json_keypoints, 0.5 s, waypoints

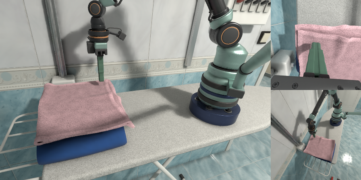R 411 162 995, 0 0 -100, -71 70 0, 0. Camera 69 610 1244, 36 -81 -47, -90 -43 5
{"arm": {"points": [411.2, 162.5, 1114.7, 418.1, 155.4, 994.7, 403.9, 169.5, 994.8]}}

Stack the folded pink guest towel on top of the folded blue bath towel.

{"arm": {"points": [412.8, 153.6, 1120.1, 428.4, 147.8, 1000.1, 396.9, 159.1, 1000.2]}}
